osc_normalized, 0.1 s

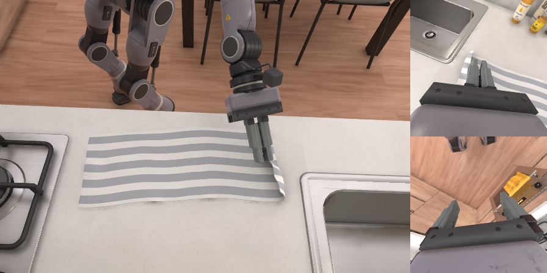R 341 13 605, 0 0 -100, 0 100 0, 94. L 247 890 444, 41 75 -52, 87 -49 -2, 8. Camera 533 1007 972, -38 -36 -85, -73 69 3

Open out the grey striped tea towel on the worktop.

[0.000, 0.000, 0.000, 0.000, 0.000, 0.000, -1.00, 0.025, 0.012, -0.063, -0.007, 0.006, 0.010, 0.81]
